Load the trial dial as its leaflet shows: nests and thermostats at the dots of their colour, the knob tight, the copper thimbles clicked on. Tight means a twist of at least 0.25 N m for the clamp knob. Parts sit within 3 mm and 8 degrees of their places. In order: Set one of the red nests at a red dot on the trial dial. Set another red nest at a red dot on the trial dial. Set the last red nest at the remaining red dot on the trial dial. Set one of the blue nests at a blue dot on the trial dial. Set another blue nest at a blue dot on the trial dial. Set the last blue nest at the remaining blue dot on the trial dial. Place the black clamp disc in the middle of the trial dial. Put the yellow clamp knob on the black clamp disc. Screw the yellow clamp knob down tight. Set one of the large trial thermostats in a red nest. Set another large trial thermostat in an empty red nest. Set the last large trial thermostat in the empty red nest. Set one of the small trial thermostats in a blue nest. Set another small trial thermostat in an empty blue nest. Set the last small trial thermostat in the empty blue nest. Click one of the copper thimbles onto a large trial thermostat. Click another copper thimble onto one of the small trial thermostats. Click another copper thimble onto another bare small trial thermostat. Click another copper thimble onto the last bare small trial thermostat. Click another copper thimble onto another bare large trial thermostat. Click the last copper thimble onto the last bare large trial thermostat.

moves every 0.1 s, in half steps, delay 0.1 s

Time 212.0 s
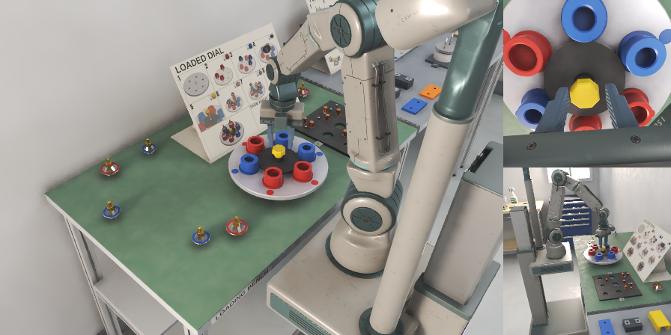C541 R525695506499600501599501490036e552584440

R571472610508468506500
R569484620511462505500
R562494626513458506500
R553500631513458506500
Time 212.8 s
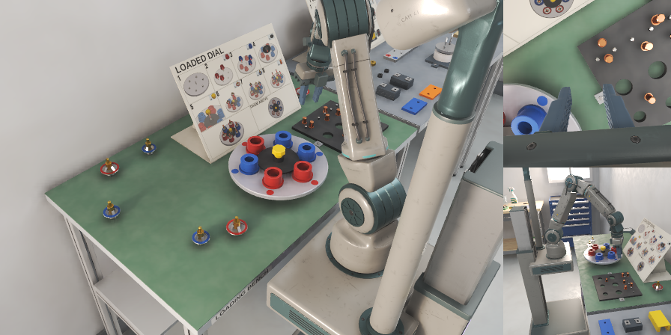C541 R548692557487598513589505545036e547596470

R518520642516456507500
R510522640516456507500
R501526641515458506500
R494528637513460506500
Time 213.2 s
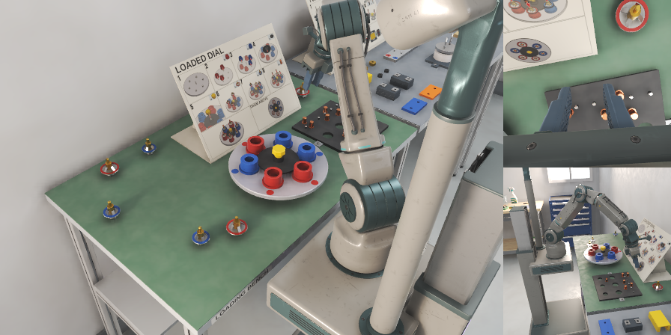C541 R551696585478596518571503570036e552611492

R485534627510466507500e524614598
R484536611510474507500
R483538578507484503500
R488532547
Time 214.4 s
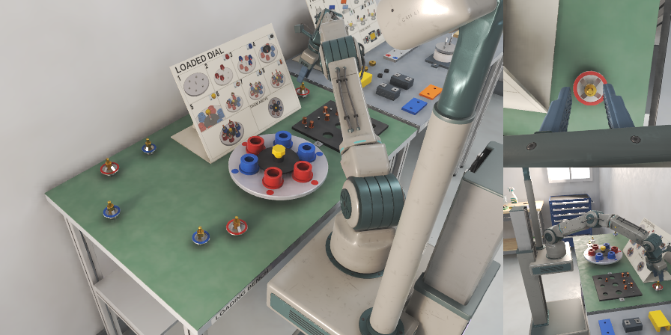C541 R549707610473595516550500587036e558641514

R499542502496486494500
R500538500
R500528500498496499490
R500516500500498500500
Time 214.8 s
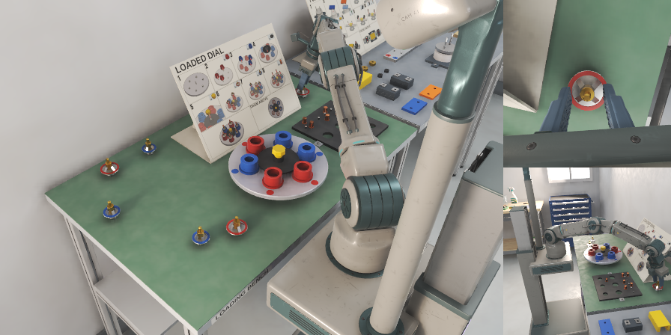C541 R549715611475596512544500590036e559648516

hold
hold
R498498499500500500474
hold
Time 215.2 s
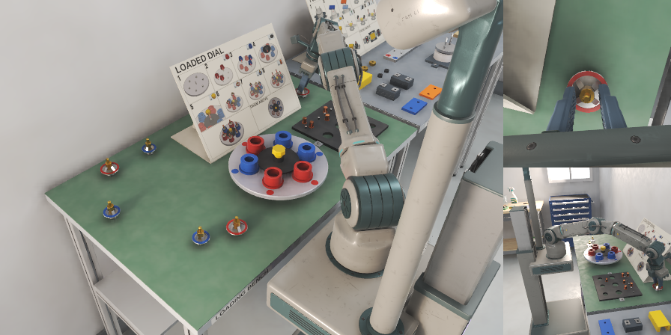C541 R549716610475596512544500590016e558648516

hold
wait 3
R500474500
R502444496
R502408486
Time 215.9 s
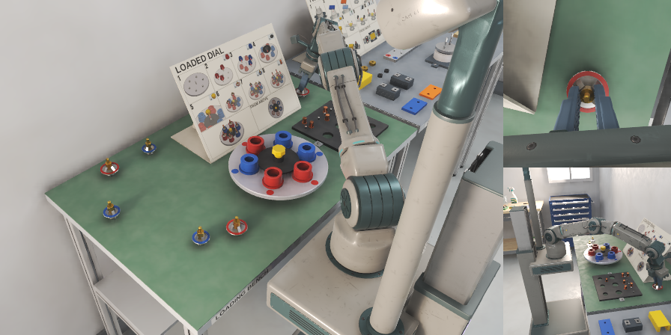C541 R549713611475596512544500590016e559646516

R503392469
R500386445
R499394419
R493412396e475368404
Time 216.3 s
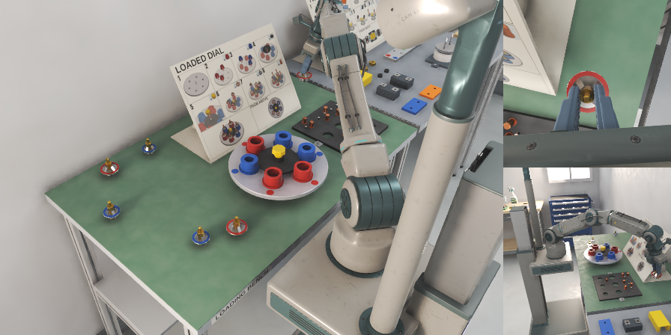C541 R549692603475596512544500590016e557625505

R488432383
R479456375
R473470370
R463484367
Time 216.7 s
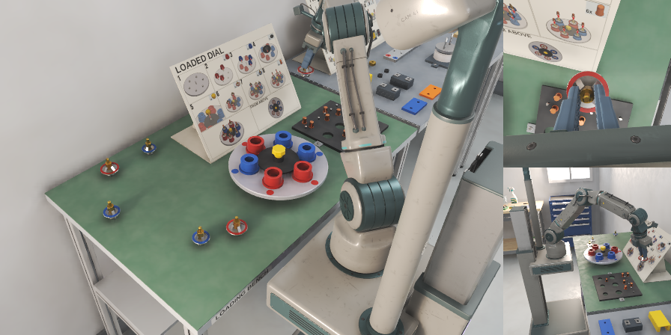C541 R545679579475596513544500590016e553602482

R455496370
R447506374
R441514377
R432518382
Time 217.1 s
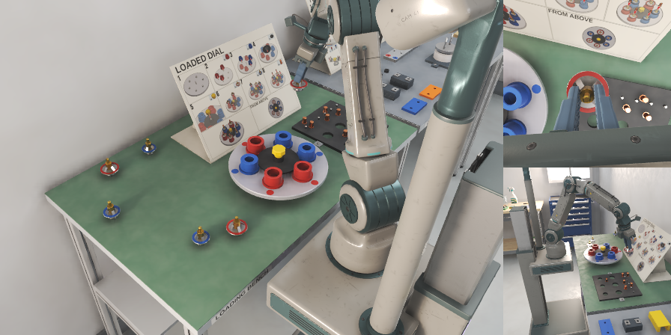C541 R536679553475596512544500590016e554590461

R428524387
R423530393
R420534399500500500500
R421536412
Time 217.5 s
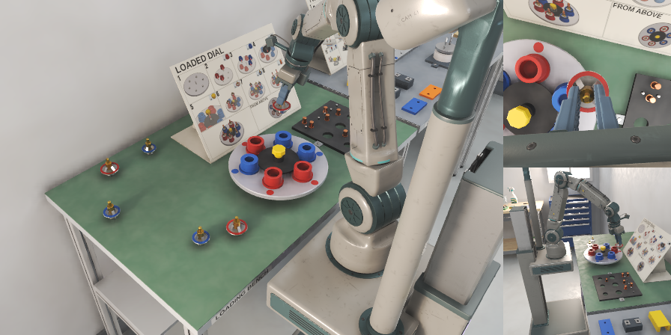C541 R520684530475596512544500590016e555585447

R427534428
R445530452
R464524469
R482514486
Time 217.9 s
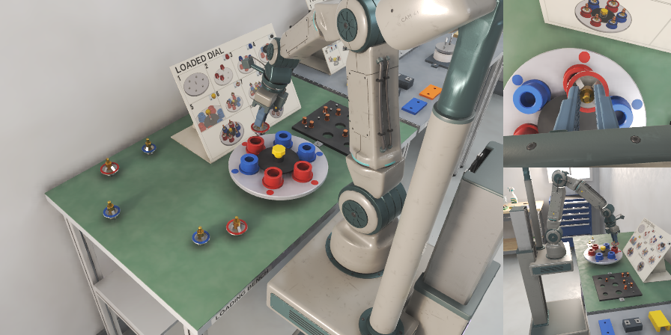C541 R507691517475596512544500590016e553585445

hold
hold
hold
hold
hold
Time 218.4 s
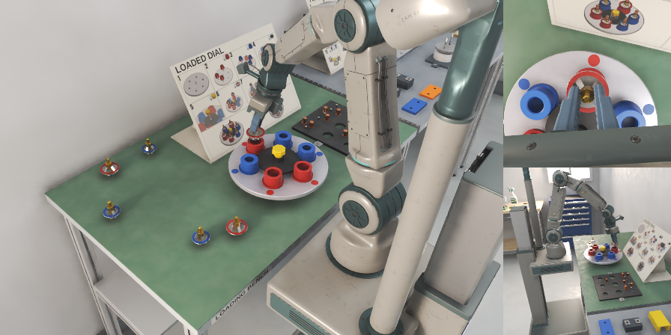C541 R505692516475596512544500590016e553585445

R502504501
R502508501
R502512501
R499510502
R500510500
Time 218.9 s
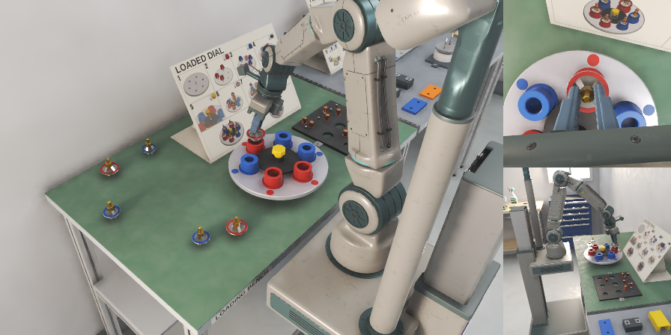C541 R505694516475596512544500590016e552586446

R500510500
R500512500
R500512500
R500514500
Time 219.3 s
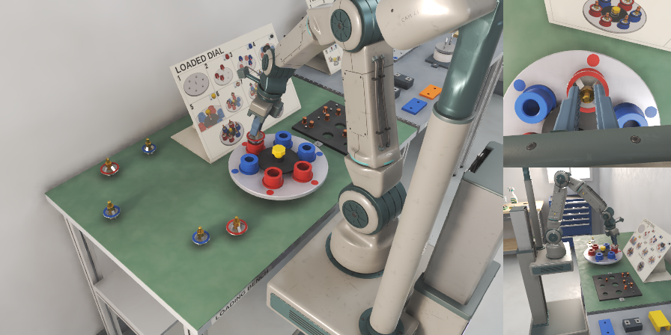C541 R505696516475596512544500590016e551586447

R500510500
R500510500
R500510500
hold
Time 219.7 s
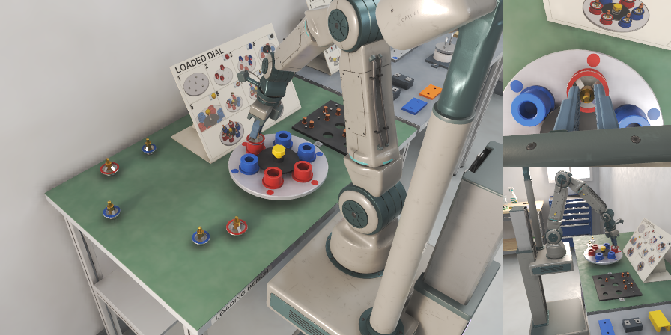C541 R505699516475596512544500590016e550586448

hold
R500502500500500500510
hold
hold
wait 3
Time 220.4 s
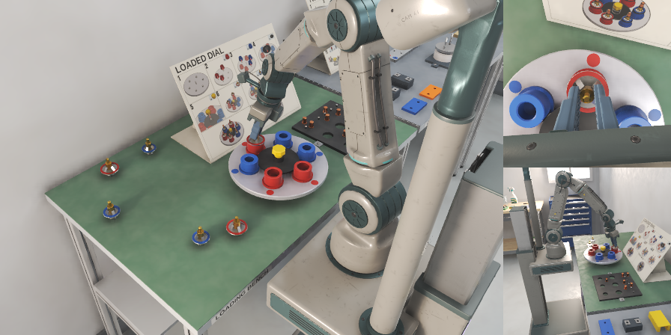C541 R505699516475596512544500590018e550587448

hold
hold
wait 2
R500478500
R492456499500500500510
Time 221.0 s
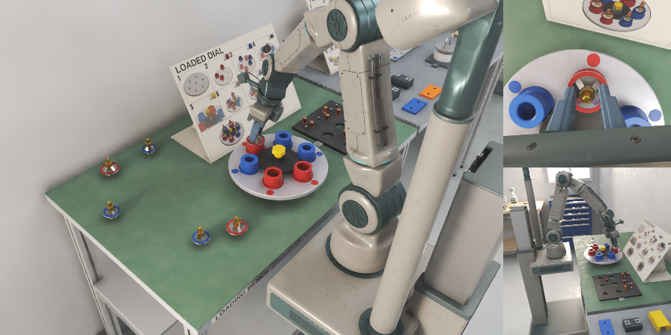C541 R505698516475596512544500590026e551586448

R458442497
R419448490499500497500
R385466488
R371486484499500497500
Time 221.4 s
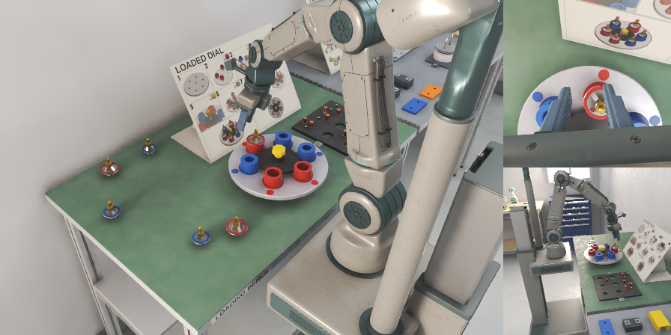C541 R491688515476596512544500590036e548586445

R367500485499500497500
R365506484e418530516
R365510484499500497500
R366512482
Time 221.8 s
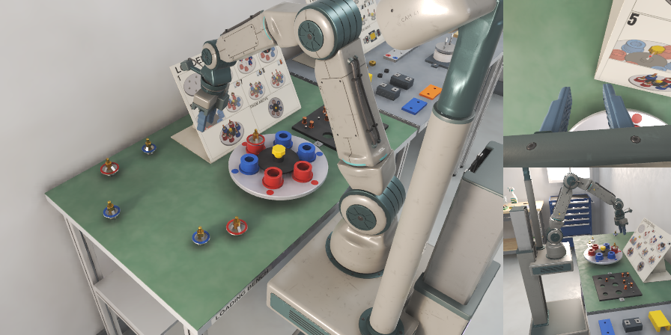C541 R463688511478597511544500590036e532592449

R367516485501500498500
R367520485
R368526483499500497500
R367528485
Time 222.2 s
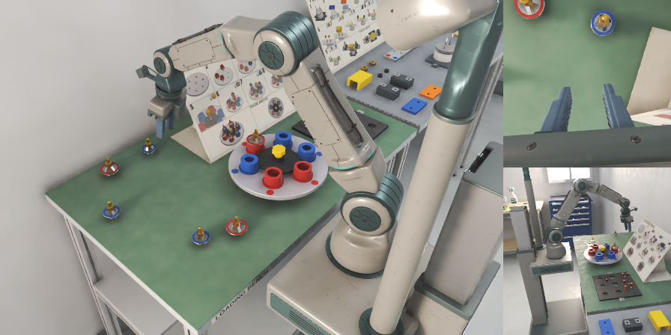C541 R436692508480597510544500590036e513604453

R369532485
R373534485500500500500
R384540486
R400542488500500500500
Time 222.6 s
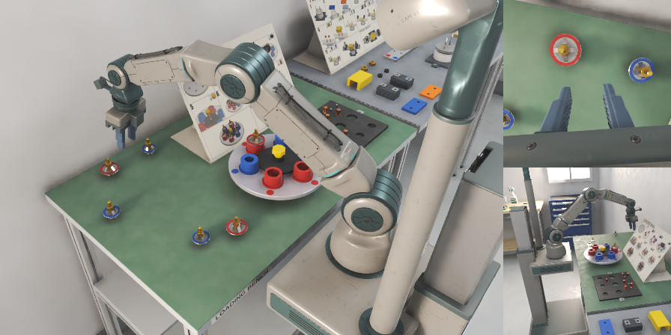C541 R410699505481598510544500590036e495623456

R431538493
R460532497
R483518499
hold
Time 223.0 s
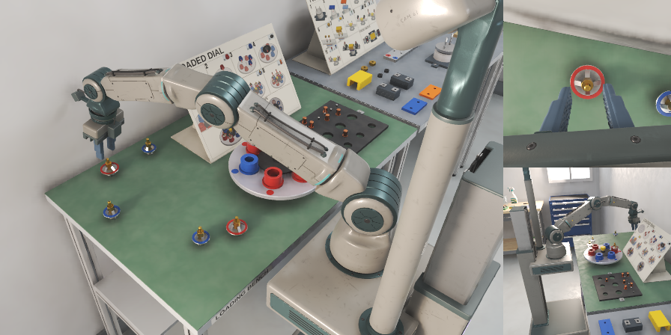C541 R400706504482598509544500590036e487635457

hold
hold
hold
hold
R504522502497500492500
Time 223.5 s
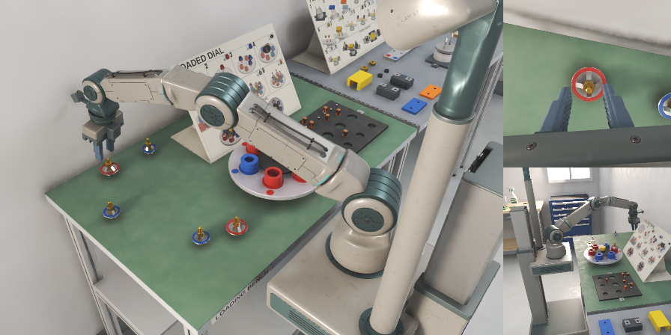C541 R400706504481598510544500590036e488635457

R505542502493500486500
R504552502494500489500
R502538501497500497490
R501520498
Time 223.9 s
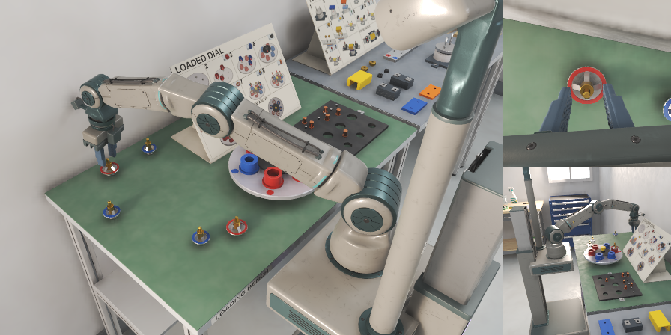C541 R401714505488599506544500590033e485643460

hold
hold
R500498500500500500474
hold
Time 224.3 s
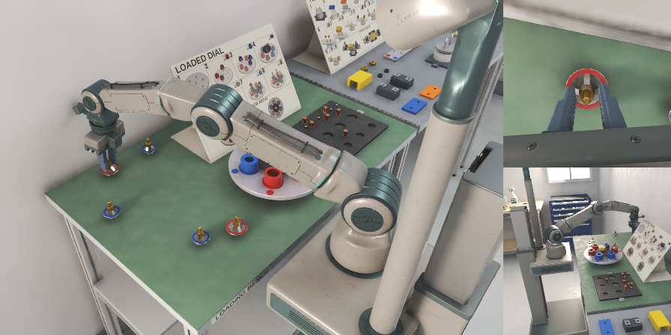C541 R401715504487599506544500590016e485643460

R500500500
hold
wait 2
R504476500
R514452498
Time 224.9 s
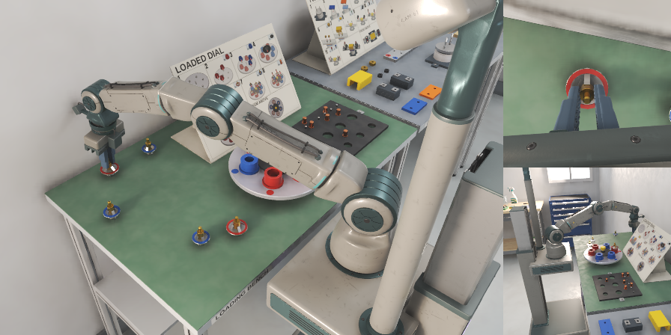C541 R401714504488599506544500590016e485643460

R547434492
R583434485
R610440479
R622450476
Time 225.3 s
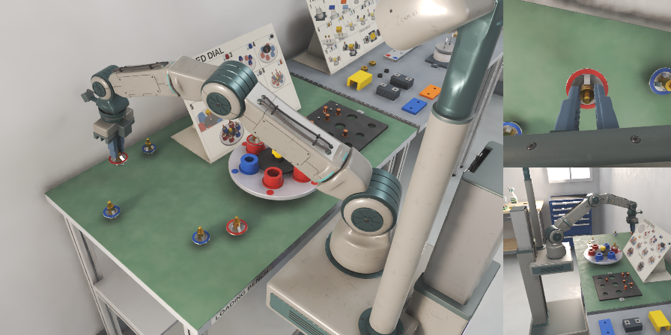C541 R415701502487599506544500590016e496621455

R627462475e588394460
R629464476
R629470476
R629474476
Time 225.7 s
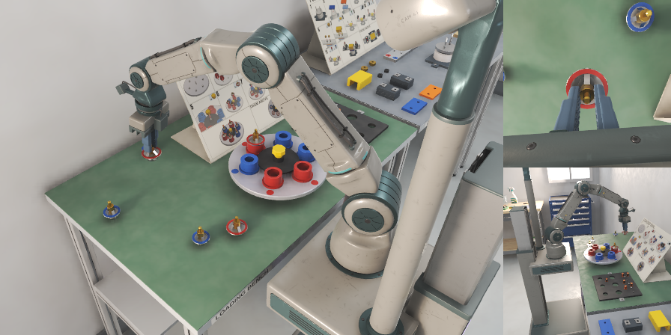C541 R441694496487599507544500590016e515601447

R631478475
R631478475
R631480477
R631484477
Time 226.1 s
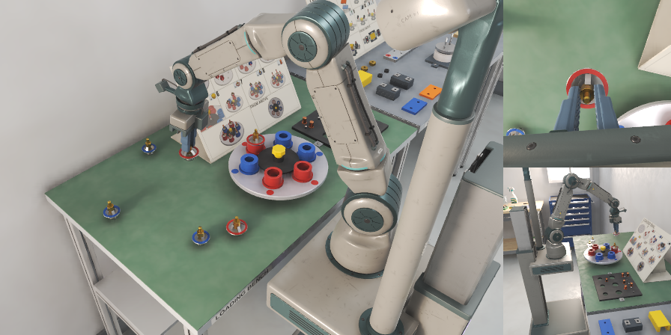C541 R467690491487599507544500590016e536589441

R631486477
R631488477
R631492477
R629498476
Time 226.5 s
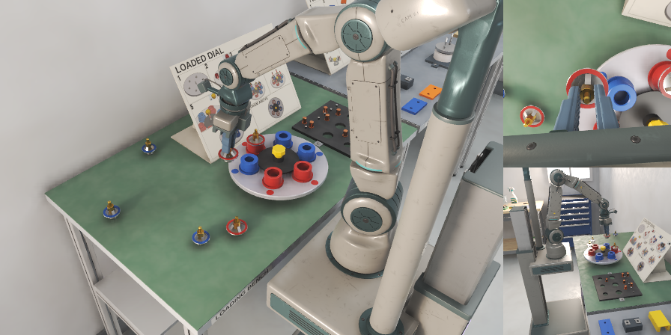C541 R494688486487599507544500590016e558583433

R617504478
R602510482
R573516489
R544520493
